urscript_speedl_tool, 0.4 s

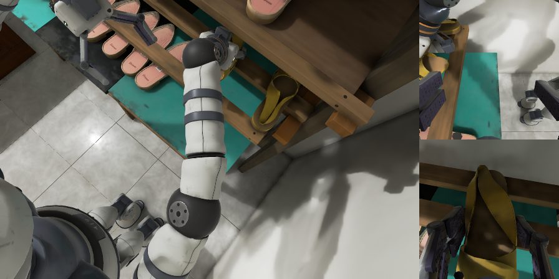R 88 522 403, 34 67 66, 89 0 -46, 71. L -135 438 282, 61 61 -51, -64 0 -77, 120. Camera 726, 7 96 26, 100 -7 0

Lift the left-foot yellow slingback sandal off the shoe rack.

speedl(in_tool([0.000, -0.001, -0.006, 0.02, 0.00, -0.01]), a=5) # right
rq_move(124) # right
speedl(in_tool([0.000, 0.000, 0.000, 0.00, 0.00, 0.00]), a=5) # left
rq_move(0) # left
